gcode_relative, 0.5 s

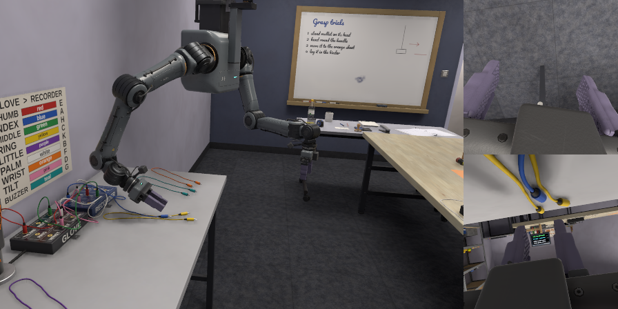R 80 -544 855, 79 29 -54, -34 94 0, 32. L 489 49 875, 0 0 -100, 0 -100 0, 94. Base. Camera 804 -1567 1436, -38 88 -29, 91 41 5

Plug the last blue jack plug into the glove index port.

T1 G91 G1 X-0.3 Y2.8 Z-4.0 A0.8 B-1.9 C10.3 S31.6
